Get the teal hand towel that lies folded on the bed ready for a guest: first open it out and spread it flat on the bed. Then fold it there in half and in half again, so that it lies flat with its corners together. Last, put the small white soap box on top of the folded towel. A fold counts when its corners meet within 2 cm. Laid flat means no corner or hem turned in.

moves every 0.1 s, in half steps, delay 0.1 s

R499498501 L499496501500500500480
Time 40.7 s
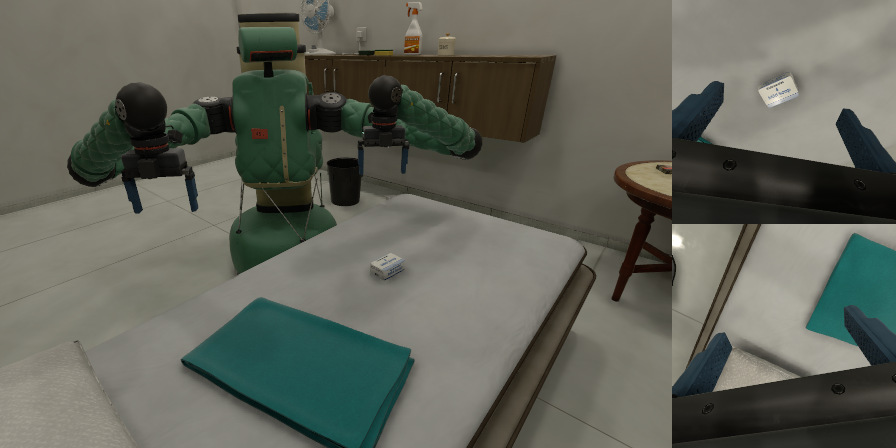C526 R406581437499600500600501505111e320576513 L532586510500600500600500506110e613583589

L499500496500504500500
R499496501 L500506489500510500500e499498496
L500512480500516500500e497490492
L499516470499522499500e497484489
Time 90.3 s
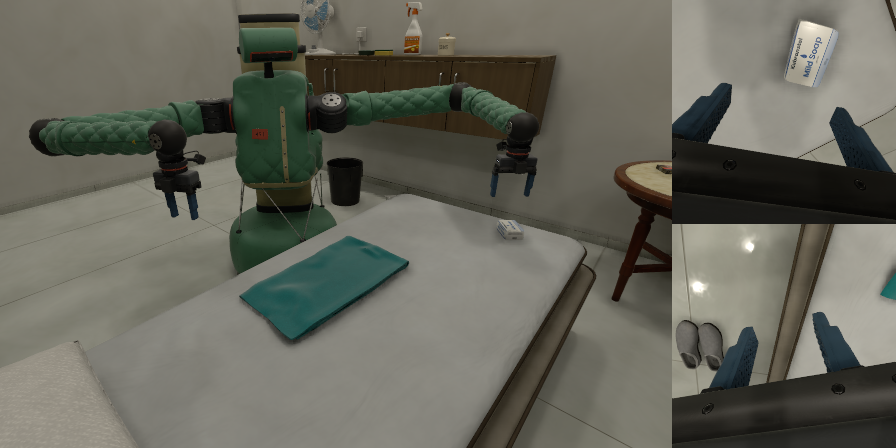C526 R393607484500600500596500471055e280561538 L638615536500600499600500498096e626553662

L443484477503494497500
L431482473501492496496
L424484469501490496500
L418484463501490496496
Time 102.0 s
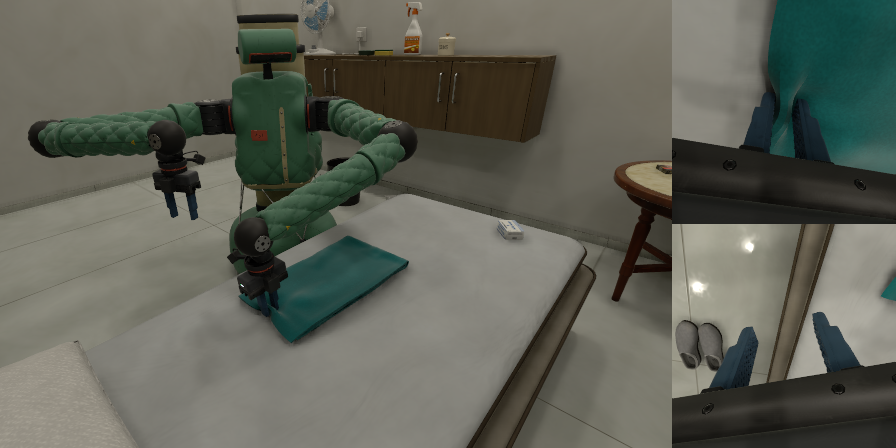C526 R393607484500600500596500471055e280561538 L456651439506600505568492572018e542563519

L500502500499500501497
hold
L499502501499500501497
hold
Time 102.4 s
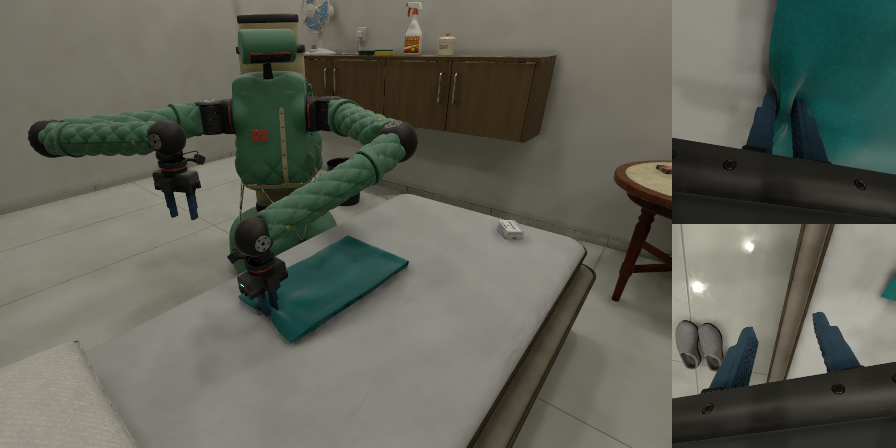C526 R393607484500600500596500471055e280561538 L456651439506600505568492572015e542563519

L500502500499500501497
hold
L499502501499500501497
hold
L500502500500500500497
hold
L499502501499500501497
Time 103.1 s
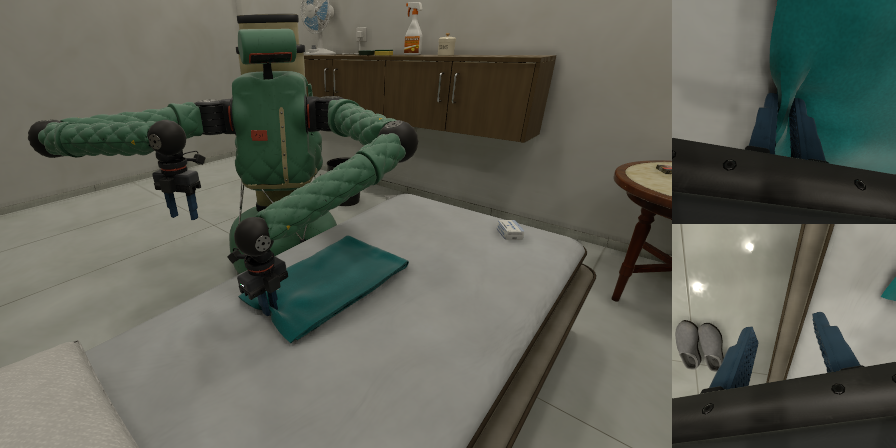C526 R393607484500600500596500471055e280561538 L456651439506600505569492572013e542563519

hold
L500502500499500501494
L500502500499500501494
L499502501500500500495
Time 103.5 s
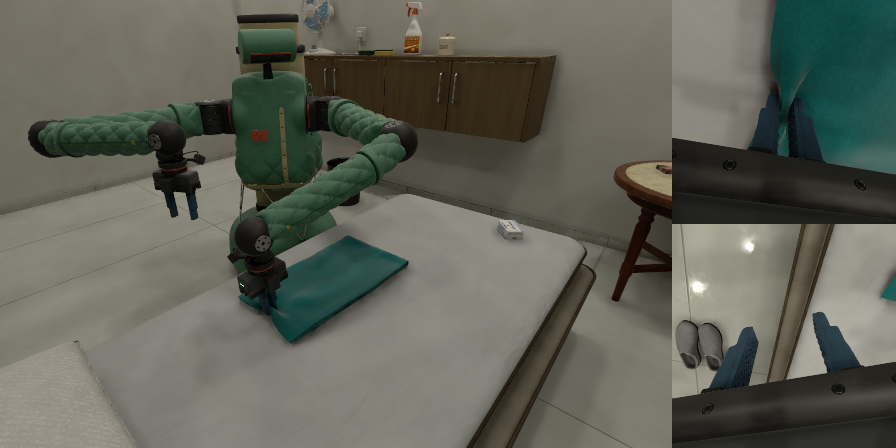C526 R393607484500600500596500471055e280561538 L456651439506600505569493572010e542563519

L499502501500500500495
L500502500499500501495
hold
hold
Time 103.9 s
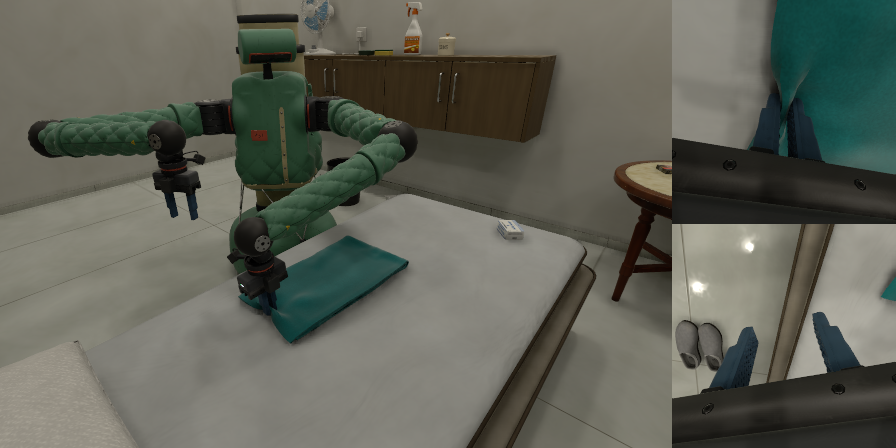C526 R393607484500600500596500471055e280561538 L456651439506600505568492572009e542563519

L501492501
L503482503
L506468506e499488499
L507458507
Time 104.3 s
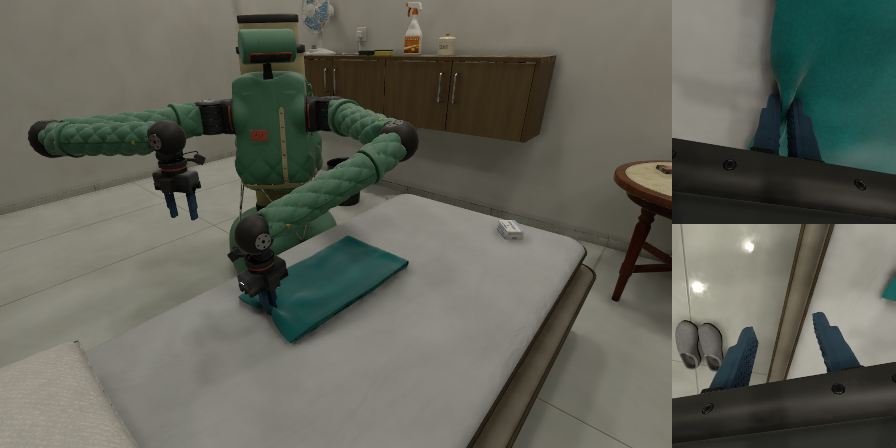C526 R393607484500600500596500471055e280561538 L456650439506600504569493572008e543563520

L508448511500500500500
L513450516503500500500
L517444517504500499500
L518448518503500497500
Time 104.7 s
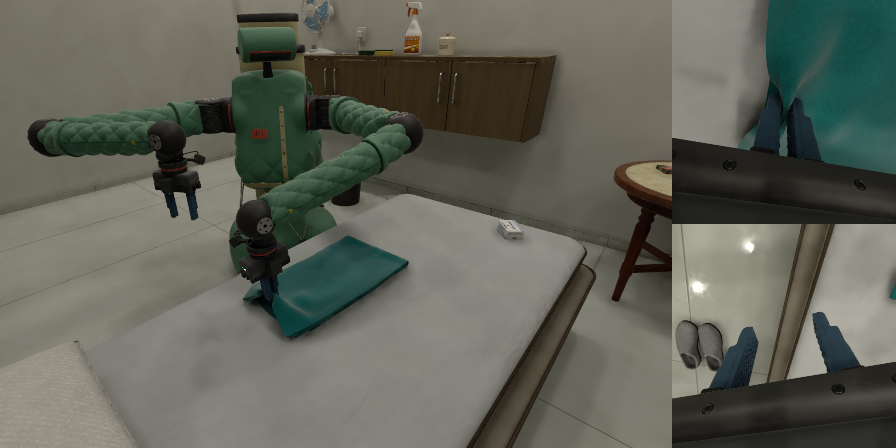C526 R393607484500600500596500471055e280560538 L458640441506600505569493572008e547557521

L520450523503500497500e508474506
L521452524503500497500e514478508
L524456527503500497500e520486511
L530460527503500497500e520488511
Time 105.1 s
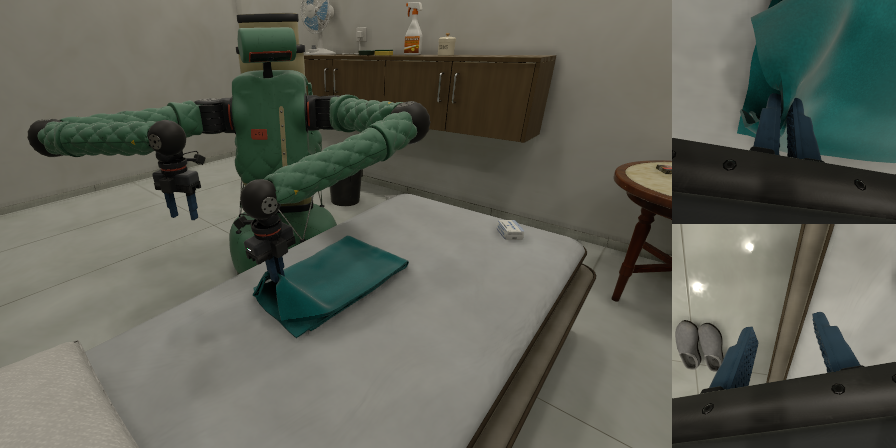C526 R393607484500600500596500471055e280560538 L462630445508599507568490572008e551550524

L527464527504500496500e516490510
L525464523e514490508
L520470520e511496506
L516480518503500500500e507498504
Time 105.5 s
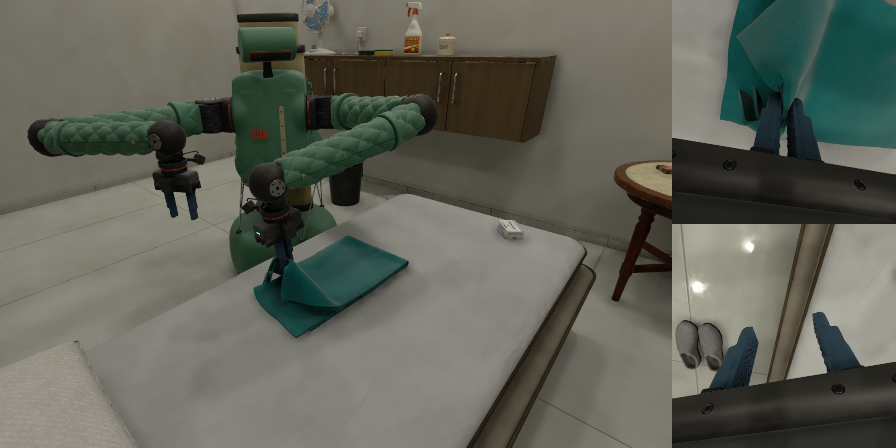C526 R393607484500600500596500471055e280560538 L468622451510599508568487572008e557546528

L508490511e500504500
hold
hold
hold
